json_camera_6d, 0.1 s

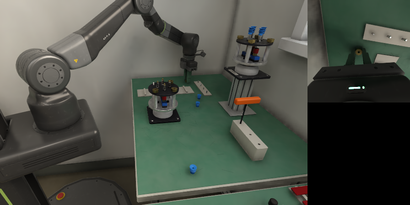R 198 -136 1057, 1 86 51, 37 47 -80, 21. Base. Camera 1259, -1 -86 -51
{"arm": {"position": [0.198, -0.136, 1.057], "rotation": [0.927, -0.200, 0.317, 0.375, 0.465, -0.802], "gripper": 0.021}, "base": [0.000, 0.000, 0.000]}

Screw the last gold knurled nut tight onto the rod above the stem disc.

{"arm": {"position": [0.198, -0.140, 1.054], "rotation": [0.924, -0.203, 0.325, 0.383, 0.463, -0.799], "gripper": 0.000}, "base": [0.000, 0.000, 0.000]}
